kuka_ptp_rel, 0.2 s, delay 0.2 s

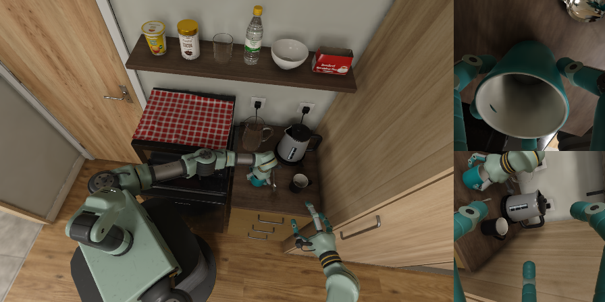R joints 88 72 -83 99 153 -47 7, 558 -270 369, 48 81 -35, 77 -19 61, 101, tips 0 -58 147, 50 29 146, -51 29 146. L joints 75 -7 -83 28 -140 96 -80, 651 21 57, 8 7 -99, 5 -100 -7, 75, tips 0 42 147, 42 -24 147, -39 -23 147. Torso joints 488. Camera 174 -247 1173, 34 39 -86, 79 -62 3

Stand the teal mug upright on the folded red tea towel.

R: PTP_REL {A1 -0.02, A2 0.06, A3 0.02, A4 0.03, A5 0.05, A6 -0.01, A7 -0.05}
R: GRIP(100.6)
L: PTP_REL {A1 0.00, A2 0.01, A3 -0.02, A4 0.11, A5 -0.03, A6 0.04, A7 0.07}
L: GRIP(54.9)
L: SET_thumb({thumb_x 0.0, thumb_y -10.4, thumb_z -6.1})
L: SET_index({index_x -10.2, index_y 5.1, index_z -8.4})
L: SET_middle({middle_x 10.2, middle_y 5.3, middle_z -9.6})
